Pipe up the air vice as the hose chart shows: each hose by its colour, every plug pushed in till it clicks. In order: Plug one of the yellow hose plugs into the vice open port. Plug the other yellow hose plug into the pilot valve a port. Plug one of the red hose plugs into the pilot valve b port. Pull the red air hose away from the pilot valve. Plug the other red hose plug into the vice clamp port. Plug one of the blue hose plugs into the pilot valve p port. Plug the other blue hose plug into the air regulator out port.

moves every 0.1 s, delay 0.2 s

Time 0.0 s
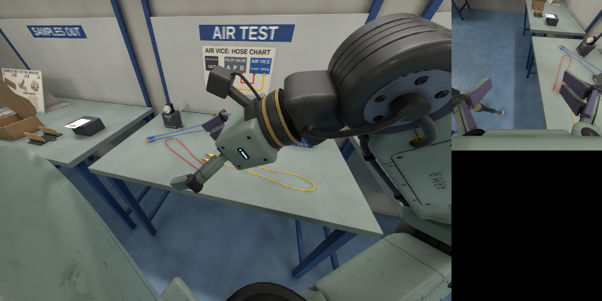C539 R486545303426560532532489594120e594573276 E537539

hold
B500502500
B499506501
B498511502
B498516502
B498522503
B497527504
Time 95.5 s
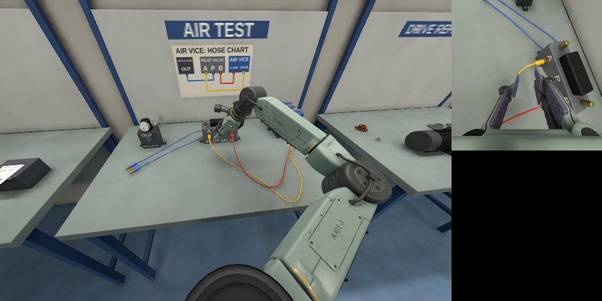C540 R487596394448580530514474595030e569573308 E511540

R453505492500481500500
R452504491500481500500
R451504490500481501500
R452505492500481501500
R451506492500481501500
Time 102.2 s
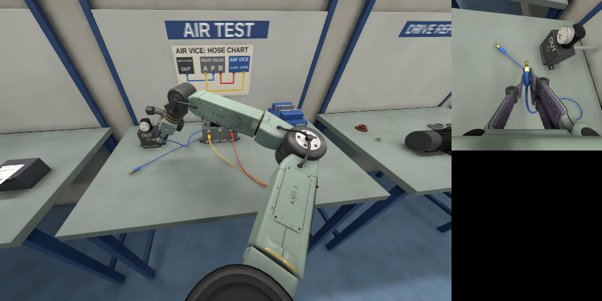C540 R439590381447579531516474595012e550559321 E511540

R531499504499519500500
R532501504499519499500
R533502504500519499500
R532502504500519500500e512491485
R531503505500519500500e510503492
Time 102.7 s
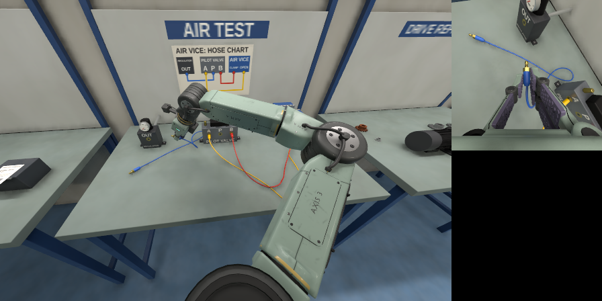C540 R454590383460579546546474585012e559551311 E511540

R530504506500518499500e508506495
R530506507500519499500e506499494
R529507507500519499500
R530509509500519499500
R528510509499518500500
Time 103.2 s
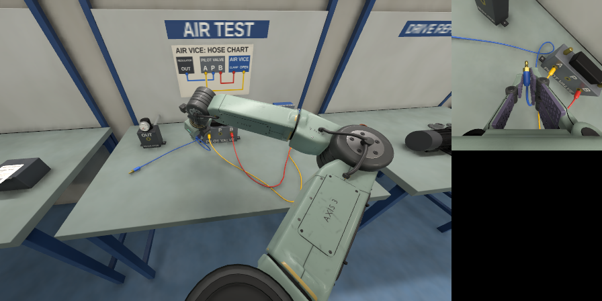C540 R473593386481579558575473561012e563551307 E511540

R527511510499519500500e502510503
R527513512500520500500e500515507
R524516514500519499500e496508508
R522517516500518499500
R518519518500517499500
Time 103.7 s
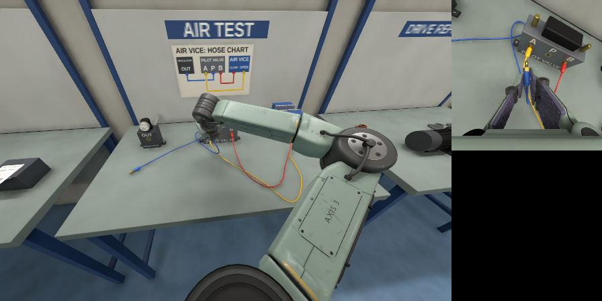C540 R487600392502580560591474531012e563554308 E511540

R514520519500514500500
R508516517500509500500
R504511512
R501505506501501500500
hold
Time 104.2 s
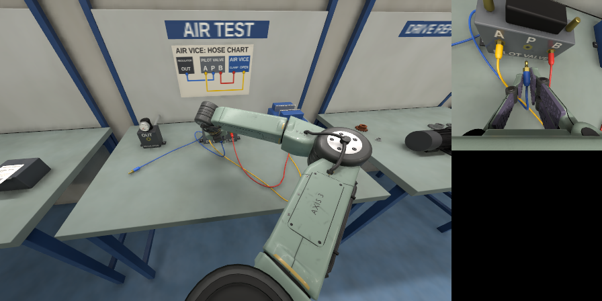C540 R494608401515580558596474512012e559557313 E511540

R499500500
hold
R500500501
R499500505
R498500509500501500500
R498500513
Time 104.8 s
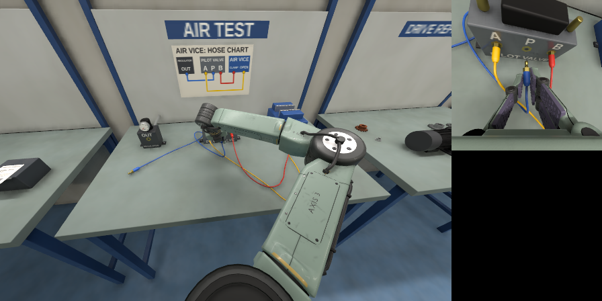C540 R494609402515580559596474511012e558557314 E511540

R498499514501501500500
R498499512
R499500510
R499500509500500500500
R499500509
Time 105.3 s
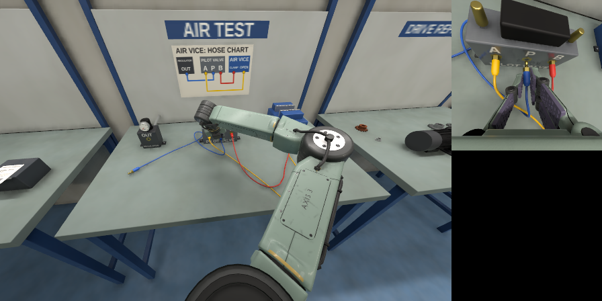C540 R493609409516579559596474510012e555558317 E511540

R498499509
R499500510
R498500511
R498500512
R499500510
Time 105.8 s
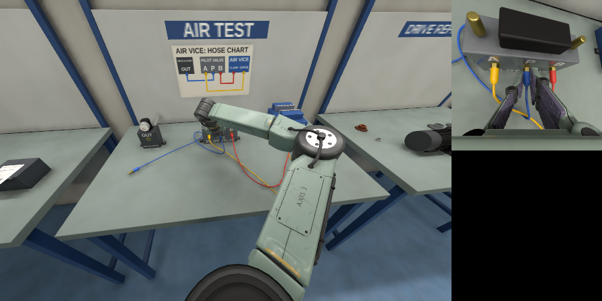C540 R492609412516580557596474510012e552559320 E511540

R499499508
R499499505
R500499502
R500499499
R500499497
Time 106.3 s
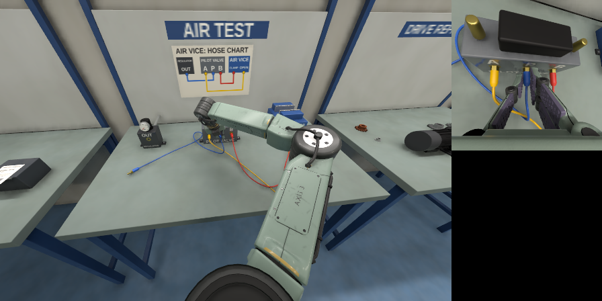C540 R492609412516580557596474510012e552558319 E511540

R500499496
hold
hold
R500499497499500500517
hold
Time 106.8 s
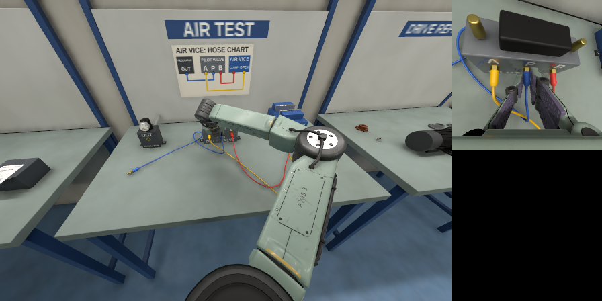C540 R493609412516579559596474510012e553559318 E511540

hold
hold
hold
hold
R499497498
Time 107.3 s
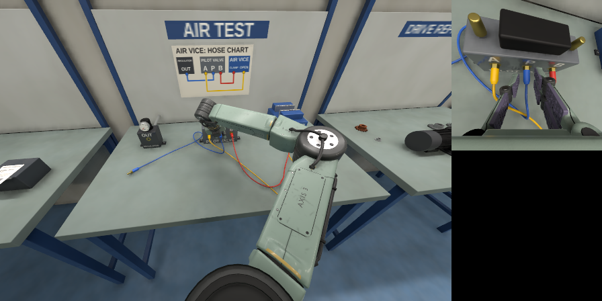C540 R493609411516580559596474510030e553558318 E511540

R498492496
R494484491500498500500
R489475485500495500500
R485474482500490500500
R482481483500485500500
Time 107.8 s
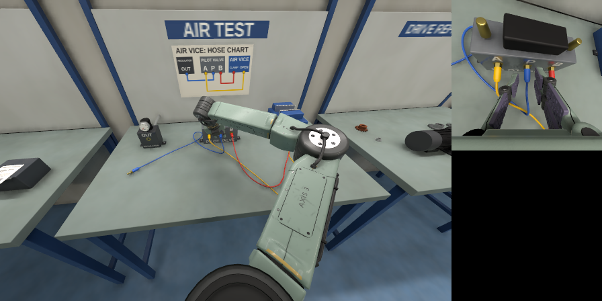C540 R491604408514580559596474512030e554555317 E511540

R480489485500482500500
R478493485500480500500
R478495486500480500500
R478496487500480500500
R477498488500480501500
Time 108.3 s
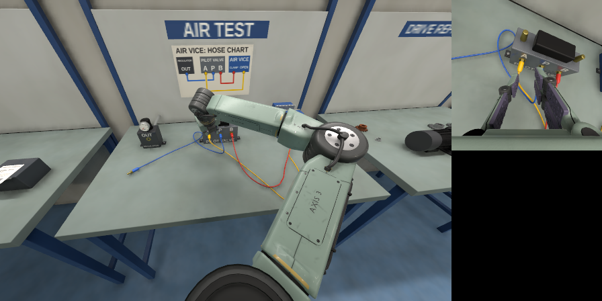C540 R480596399496579561588473540030e558554313 E511540

R478499489500481501500
R477499489500481500500
R477500489499481500500
R477500490499480500500
R477500490500480501500
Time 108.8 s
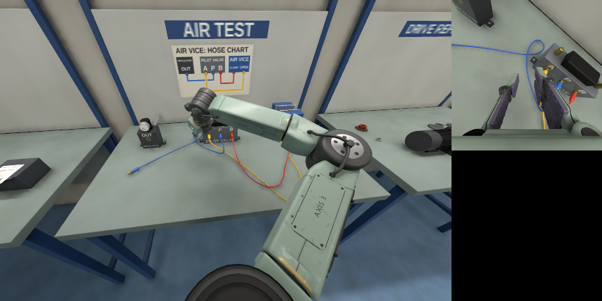C540 R466595392473579554565474571030e560559313 E511540

R476502490500481501500
R475503490500481500500
R476503490500481500500
R477502490500480500500
R476503491500480501500
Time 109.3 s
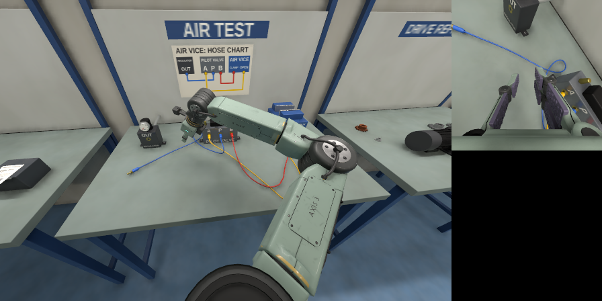C540 R455595388457579542538474588030e557565317 E511540

R476503491500481501500
R476504491500481500500
R476504491500481500500
R476505491500481500500
R476505491500480500500
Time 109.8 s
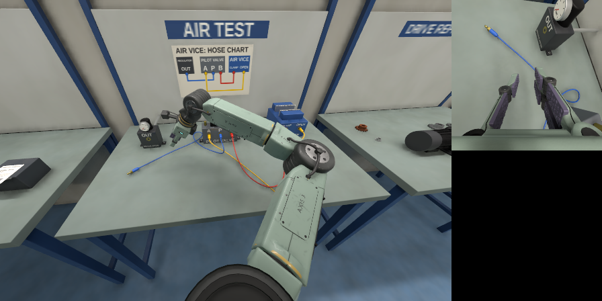C540 R441597382443579522501474597030e550572323 E511540

R476505492500480500500
R476506492500481500500
R475507491500481500500
R475507491500481501500
R475506492500481501500
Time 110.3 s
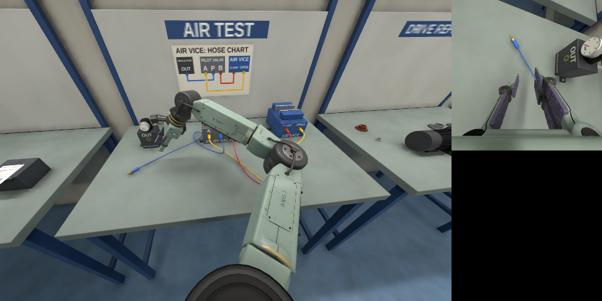C540 R427600377439579499465474590030e537578330 E511540

R475507492500481500500
R474508492500481500500
R475510493500481500500
R476512493500481500500
R477515492500483500500
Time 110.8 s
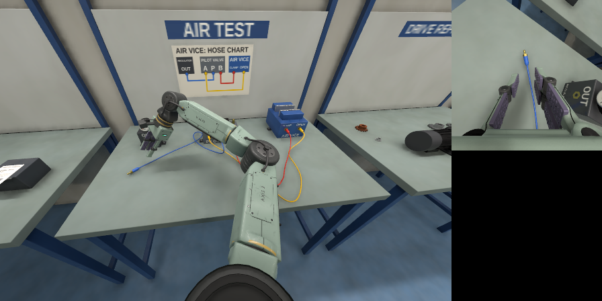C540 R414605373443579478436474572030e519581336 E511540

R482516494500488500500
R488515496500493500500
R494510498
R498505500
hold
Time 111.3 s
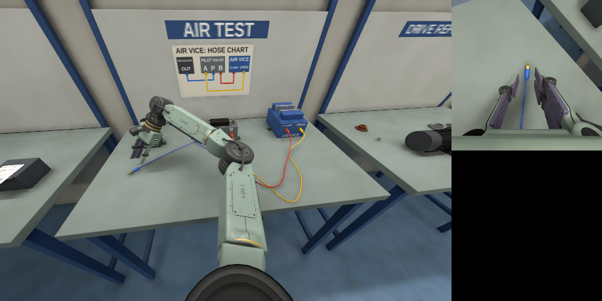C540 R405612371448579466423474558030e507584337 E511540

hold
hold
R499503498500502500500
R497508497500503500500
R494514497500506500500
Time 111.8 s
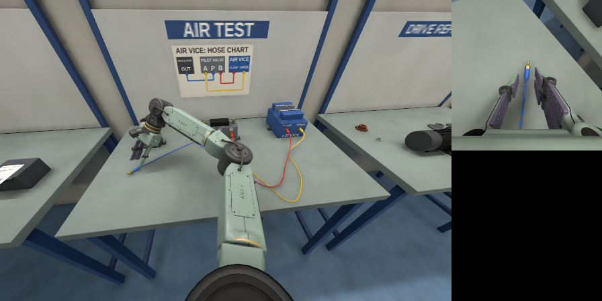C540 R405613370448579467424474560030e507584337 E511540

R492517497500508500500
R492516498
R493513499
R495510498
R497506499
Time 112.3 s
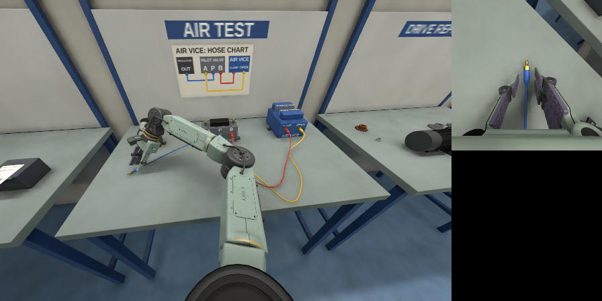C540 R401621369445579471429474565030e508588337 E511540

R499502500
hold
R499501500501501500470
hold
R500501500500500500500
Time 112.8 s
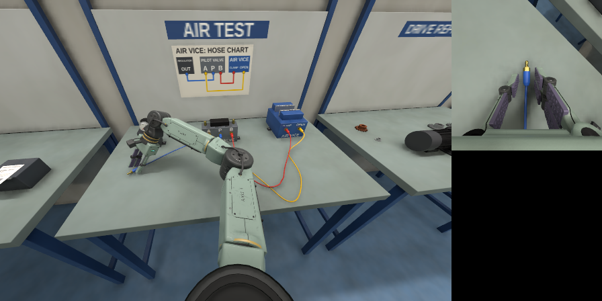C540 R400622369445579472429474565026e508589337 E511540

hold
hold
hold
hold
hold
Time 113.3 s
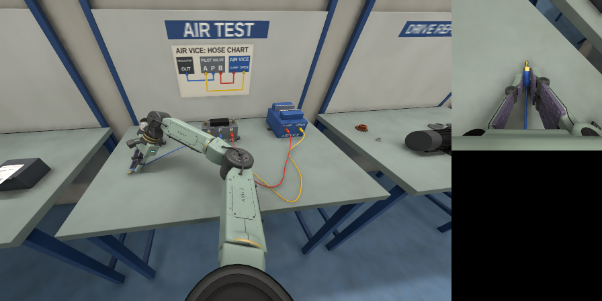C540 R400622369445579472429474565013e508589337 E511540

R500499500
R500495500
R500489501500501500500
R500483504500505500500
R500479507500510500500
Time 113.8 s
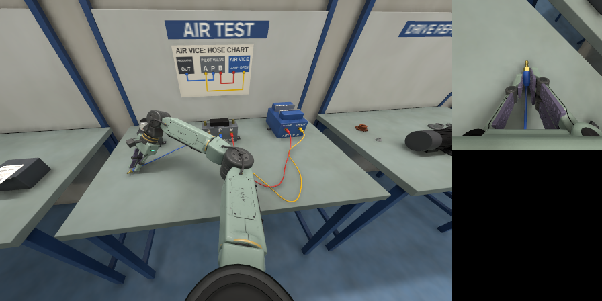C540 R400619369445579473430474566013e508588337 E511540

R500479509500513500500
R500480509500513500500
R500486507500509500500
R500490504500505500500
R500495502
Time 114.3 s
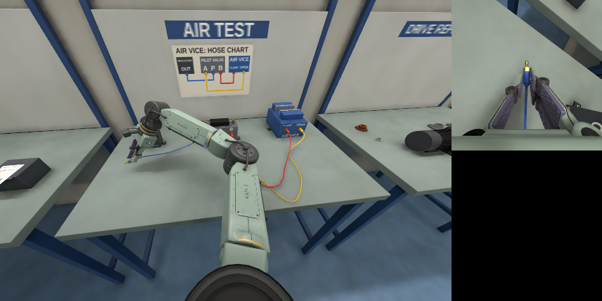C540 R401610373441579484444474578012e512582337 E511540

R500499501500501500500
hold
R500500500
hold
R500498501500502500500
R501497502500505500500
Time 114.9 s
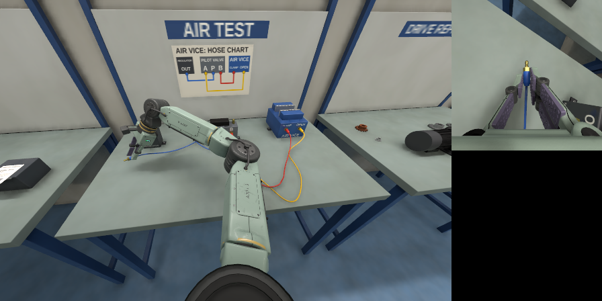C540 R401609374441579485445474580012e512581337 E511540

R501496503500509500500
R502497503500513500500
R502497503500517500500
R502497504500519500500
R502498504501519500500
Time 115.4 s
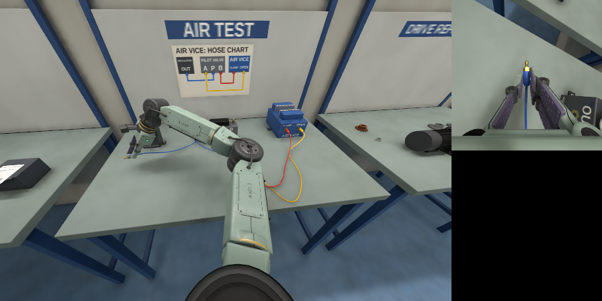C540 R401607375439579497463474589012e517578336 E511540

R502499504501519500500
R502498504500519500500
R502498504500519500500
R501499504500519500500
R501499504500519500500e497487499
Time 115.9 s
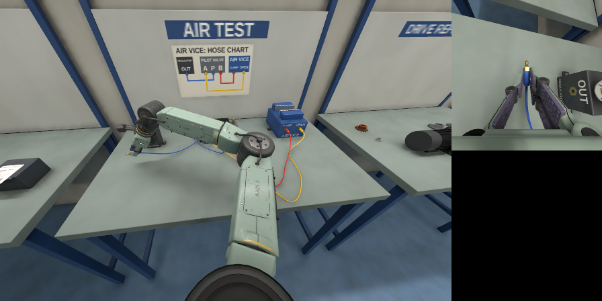C540 R402606377441579517493474596012e522571335 E511540

R501499504500519500500
R501500504500519500500
R501500504500519500500
R501500505500520499500
R501500505500519499500
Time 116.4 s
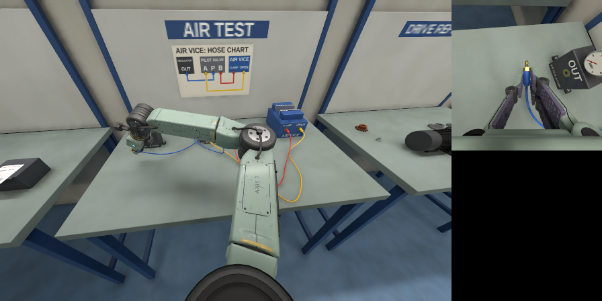C540 R403606379451579537527474593012e519563334 E511540

R501500505500519500500
R500500505500519500500
R500500505500520500500
R500501505499520500500
R500501505500519499500
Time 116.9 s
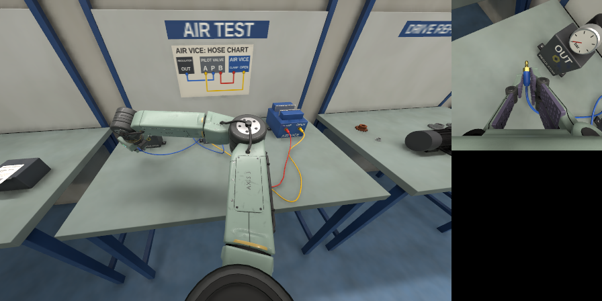C540 R403606382468579552558474577012e511558334 E511540

R500501505500519499500
R499501505500519500500
R499502506500519500500
R499502506500520500500
R499502506500520500500
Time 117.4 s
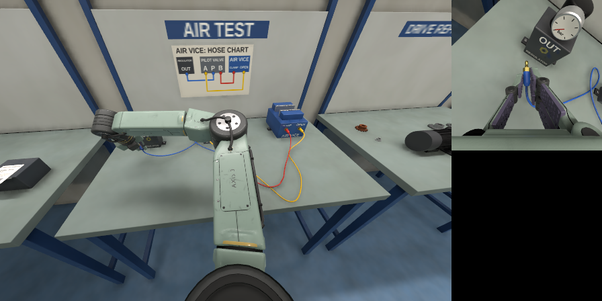C540 R403607385490580559584474548012e498556333 E511540

R499502505500519499500
R499502505500517499500
R499502505500515500500
R499503505500511500500
R499503504500507500500
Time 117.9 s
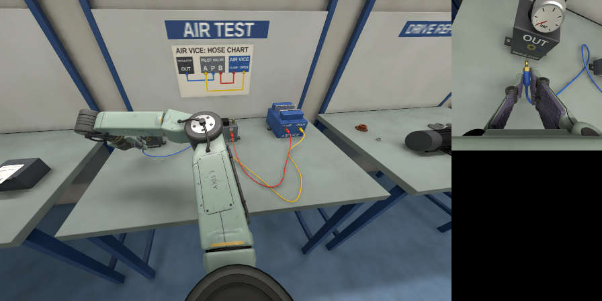C540 R403608388511580559595474518012e484557332 E511540

hold
R500500501
hold
hold
R499500505
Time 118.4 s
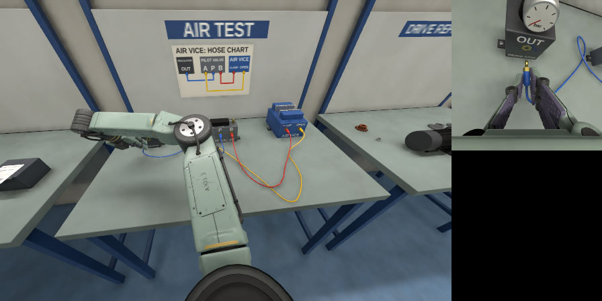C540 R402609390515580558596474512012e481558331 E511540

R498500510500501500500
R497500514
R497500515
R498499513
R499500510
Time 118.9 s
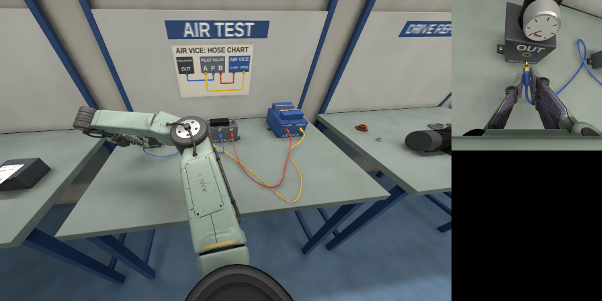C540 R401609396515580557596474511012e477559331 E511540

R498500509
R498500509
R498500510
R499500511
R499500512
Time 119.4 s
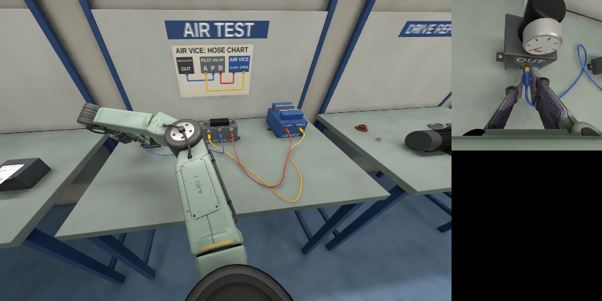C540 R401609400516581557596474511013e474560330 E511540

R499500513
R499500512
R499500509503500501500
R500500506
R500500503
